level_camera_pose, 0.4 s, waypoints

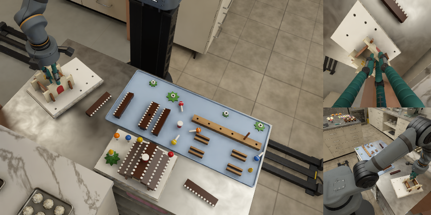R -349 896 656, 0 100 0, 74 -1 -67, 14. Base. Camera 1008, 7 85 52, 100 -8 0
R413724414500600500574499433014 B500500500

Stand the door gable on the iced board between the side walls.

R413725414500600500574499433009
